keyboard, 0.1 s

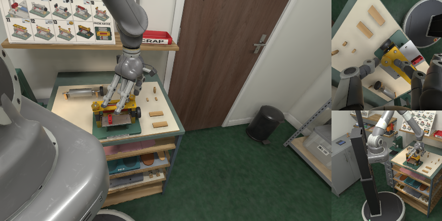R -87 419 549, 0 100 0, -49 0 -87, 38, tips 0 -32 176, 30 122 159, 0 29 178, -30 123 159. Base. Camera 1374, 9 66 74, 99 -13 0

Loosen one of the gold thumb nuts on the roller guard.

-
